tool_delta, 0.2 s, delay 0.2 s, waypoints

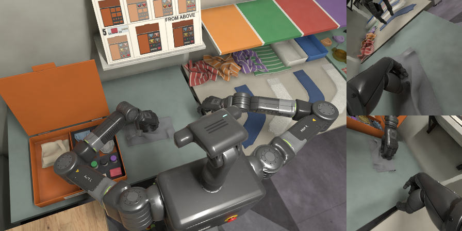R 224 998 603, -6 100 3, -86 -7 50, 28, tips 15 17 125, 15 76 125, 6 43 74, -10 40 66, -21 40 59. L -41 1084 562, -5 100 -2, -92 -5 -39, 12, tips 15 -33 125, 21 -60 125, 4 -60 125, -13 -61 122, -28 -63 110. Base. Camera 1901, 6 86 51, 100 -7 0

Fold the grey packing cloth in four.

R500499500500500500499t500500500i501499500m500500500r500500499l500500500 L500502500500500500516t500511500i500488500m500489500r500490500l500491500 B499500500
